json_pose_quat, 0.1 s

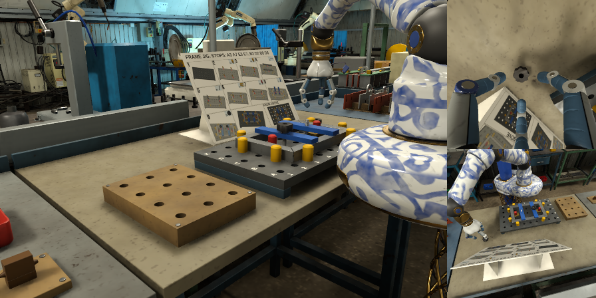R 112 -609 81, 0 1 -100, 42 91 1, 62, tips 0 -39 147, 34 19 147, -33 20 147. Base. Camera 432 638 298, 2 -96 -29, -100 -1 -2
{"arm": {"position": [0.112, -0.609, 0.081], "rotation": [0.001, -0.214, -0.977, -0.003], "gripper": 0.062, "thumb": [0.000, -0.039, 0.147], "index": [0.034, 0.019, 0.147], "middle": [-0.033, 0.020, 0.147]}, "base": [0.000, 0.000, 0.000]}

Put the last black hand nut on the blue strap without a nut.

{"arm": {"position": [0.112, -0.609, 0.063], "rotation": [0.001, -0.193, -0.981, -0.003], "gripper": 0.061, "index": [0.034, 0.020, 0.147]}}
